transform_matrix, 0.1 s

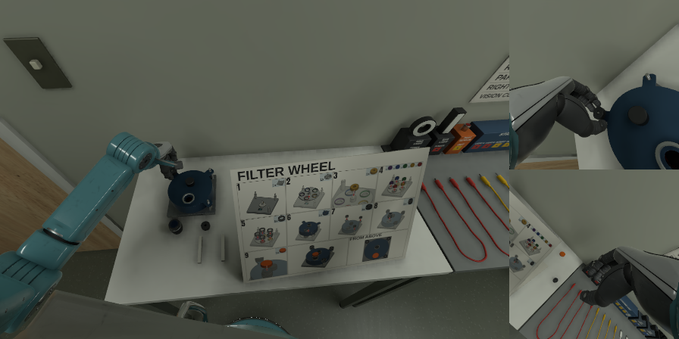R 467 -438 343, 0 0 -100, 92 39 0, 34, tips 15 22 125, 24 72 125, 6 71 125. L 496 338 67, 0 0 -100, -96 -28 0, 28, tips 15 -25 124, 24 -69 125, 6 -68 125. Base. Head 10 52. Camera 121 14 619, 60 11 -79, 18 -98 0
right matrix: -0.387 0.922 0.002 0.467 0.922 0.387 0.003 -0.438 0.002 0.003 -1.000 0.343; gripper: 0.034; thumb: 0.015 0.022 0.125; index: 0.024 0.072 0.125; middle: 0.006 0.071 0.125
left matrix: 0.284 -0.959 -0.004 0.496 -0.959 -0.284 -0.001 0.338 0.000 0.004 -1.000 0.067; gripper: 0.028; thumb: 0.015 -0.025 0.124; index: 0.024 -0.069 0.125; middle: 0.006 -0.068 0.125
base: 0.000 0.000 0.000
head: 0.181 0.909

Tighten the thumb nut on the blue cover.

right matrix: -0.387 0.922 0.002 0.468 0.922 0.387 0.003 -0.438 0.002 0.003 -1.000 0.343; thumb: 0.015 0.022 0.124
left matrix: 0.669 -0.743 -0.003 0.496 -0.743 -0.669 -0.003 0.337 0.000 0.004 -1.000 0.067; gripper: 0.027; thumb: 0.015 -0.026 0.124; index: 0.024 -0.068 0.125
